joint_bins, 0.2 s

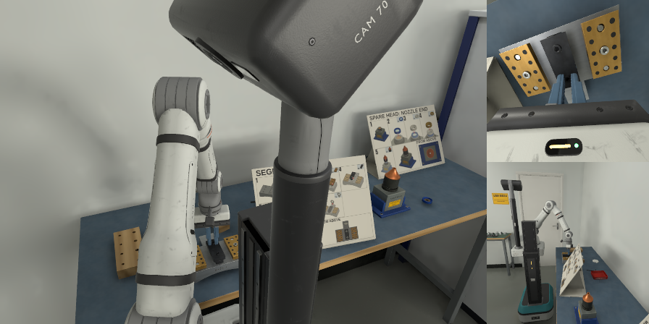R joints 118 34 116 0 29 168, -160 -419 80, 0 0 -100, 97 -26 0, 10. Torso joints 588. Base. Camera 79 369 806, -36 -81 -47, -91 41 0

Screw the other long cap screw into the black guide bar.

128 128 128 128 128 128 52 128 128 128 128
